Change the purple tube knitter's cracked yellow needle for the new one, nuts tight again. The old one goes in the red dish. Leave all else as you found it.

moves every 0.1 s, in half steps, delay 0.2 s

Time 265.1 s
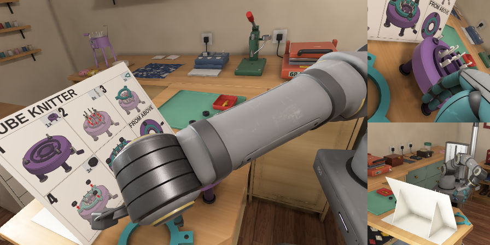C531 R489581311505600500500500600038t512514604i518564605m504564606e561530315

R503560503
R501534502
hold
hold
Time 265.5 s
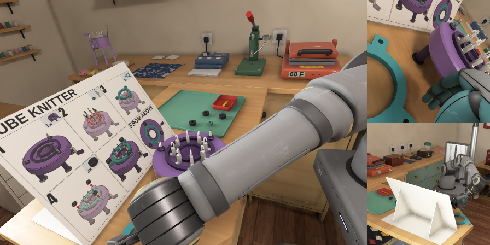C531 R489593311505600500500500600038t512514604i518564605m504564606e561532314

hold
R500500503
hold
R500506503
R498516501
R498526501
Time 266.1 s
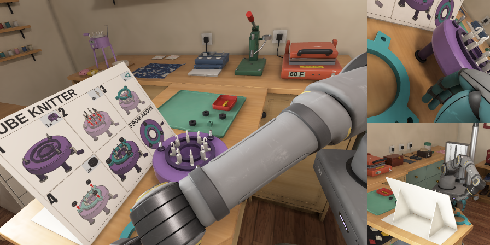C531 R489595311505600500500500600038t512514604i518564605m504564606e560532314

R498530501
R498528501
R500522503
R500516503
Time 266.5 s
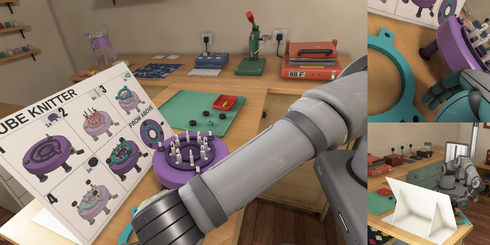C531 R488598311505600500500500600038t512514604i518564605m504564606e560534313

hold
hold
hold
Rt500503500i500497500m500496500
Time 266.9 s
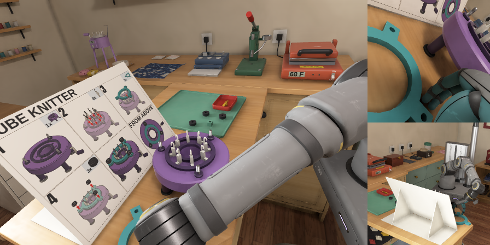C531 R488601311505600500500500600038t512514604i518564605m504564606e559535313

Rt500505500i500495500m500494500
hold
Rt500504500i500495500m500494500
Rt500504500i500495500m500494500
Rt500504500i500495500m500494500
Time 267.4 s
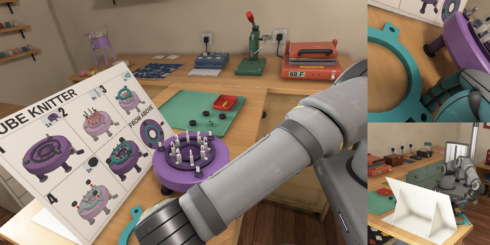C531 R488601311505600500500500600030t513518604i518561605m504559606e559535313

Rt500504500i500495500m500494500
Rt500499500i500494500m500499499
Ri500494500
R498496501i500494500
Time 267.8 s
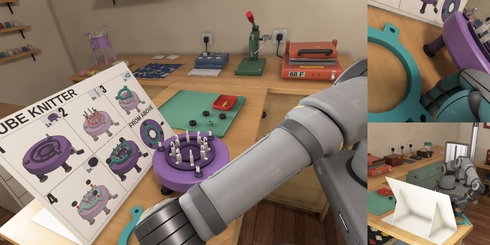C531 R488601311505600500500500600022t513520605i518556606m504554606e559535313

R500488500
R500476500t502520495i499488496m500494498
R502460499t504538484i499479489m500488495
R502442499t507547472i499471482m500484492
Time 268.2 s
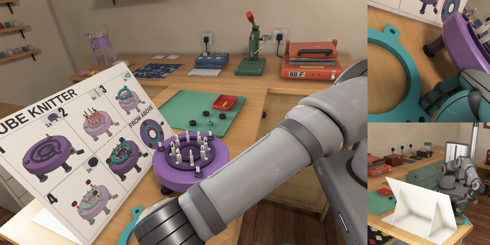C531 R488600311505600500500500600022t513517605i518551606m504553605e559535313

R500424500t507545474
R500410500t507545474i499469482m501484493
R501404502t506544474
R501402502
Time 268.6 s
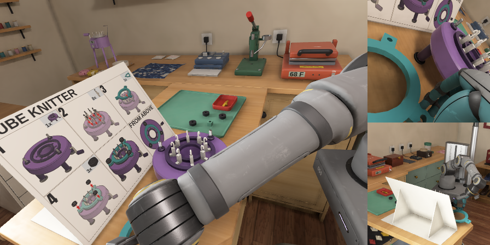C531 R488591310505600500500500600017t513522604i517552605m502551604e560533314

R503400503500498500500
R501406504500496500500
R501416504500494500500
R501432514500488500500
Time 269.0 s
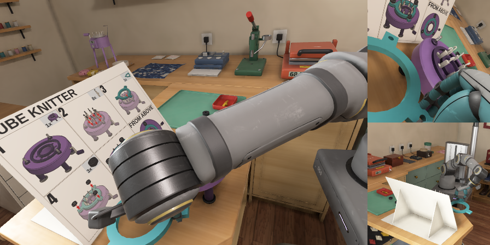C531 R488575310505600500500500600017t514522604i517551605m502551605e561530315

R507450528500480500500
R515462550500474503500
R522470570500472503500
R531474588500470503500t504545473m502484492
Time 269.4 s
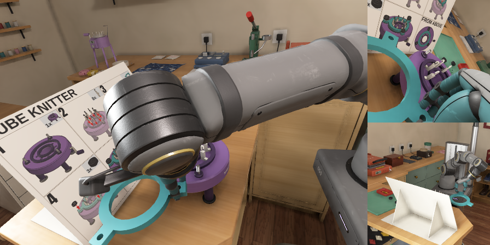C531 R489565313505600500492500600017t514522604i517551605m502551605e563527316

R537478599498470501500
R541482604500468500500
R540486602500468500500
R536490600501468502500
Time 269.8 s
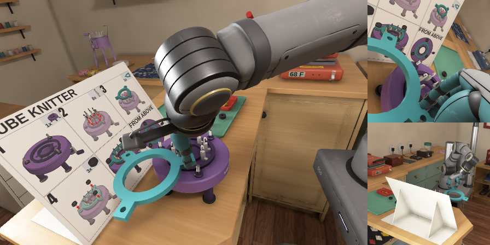C531 R494561326503600500475501597017t512522604i517551605m501551604e575513323

R533496594500466503500
R532500593500466503500
R531502591498466501500
R528504588500466500500
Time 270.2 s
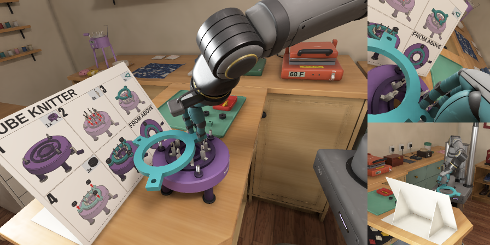C531 R500559342502600501458500591017t512522604i517551605m500551604e588504332

R527506584500466500500
R525510575501468502500
R522516565500474503500
R518520550498482501500
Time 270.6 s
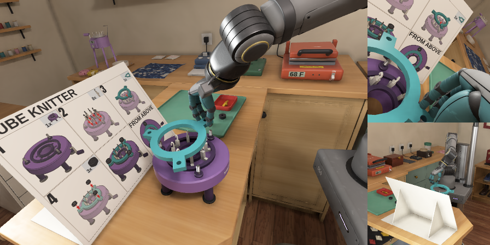C531 R505560356502600501441500581017t512522604i517551605m500551604e598500339

R512522534498488501500t505545473m504483491
R508518522500492500500
hold
hold
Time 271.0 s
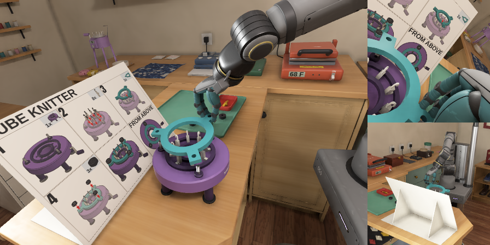C531 R508563363501600501433500574017t511522604i517551605m500551604e604500342

hold
hold
R501500502498500501500
R501500502497500503500
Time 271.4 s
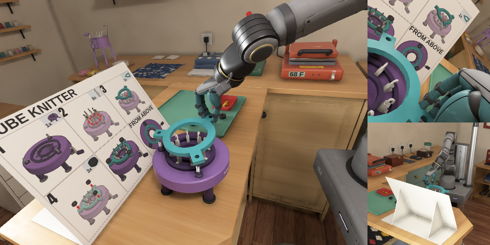C531 R508564364501600501432500573017t511521604i517551605m500551604e604500342

R501504504494500505500m505482490
R501506504494498508500
R499512506490498510500
R500516503489498512500
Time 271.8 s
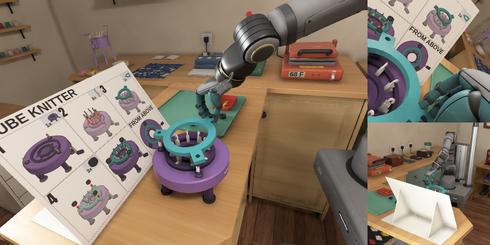C531 R508565364499600500431500573017t511521604i517551605m500551604e605499342

R500520503489498512500
R500520503490498510500
R497518503494498508500
R497514503
